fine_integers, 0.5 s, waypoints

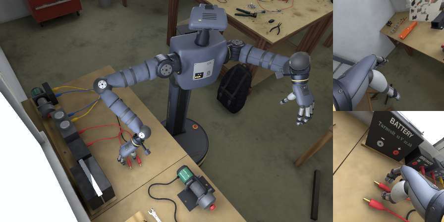R 357 -522 29, 6 0 -100, 2 -100 0, 34, tips 15 22 125, 24 71 126, 7 71 125, -10 41 66, -21 39 60. L 586 170 461, 0 0 -100, -100 0 0, 96, tips 15 12 123, 21 -106 124, 4 -106 125, -13 -107 122, -28 -104 102. Base. Camera 962 -593 1248, -56 26 -79, 36 93 5
35682,-52198,2904,-31387,-341,-909,3442,1523,2180,12461,2426,7126,12566,656,7117,12529,-987,4058,6650,-2090,3868,5996,58608,17035,46072,22216,-22208,-1,9600,1502,1199,12308,2111,-10565,12424,401,-10618,12530,-1255,-10691,12154,-2815,-10436,10223,0,0,0

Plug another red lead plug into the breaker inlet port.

35740,-52047,1600,-31385,-343,-902,3431,1513,2120,12456,2444,7183,12568,654,7123,12526,-990,4063,6594,-2116,3913,5958,58625,17027,46061,22215,-22207,-2,9600,1501,1196,12309,2111,-10564,12424,401,-10617,12530,-1256,-10692,12153,-2815,-10435,10223,0,-1,2
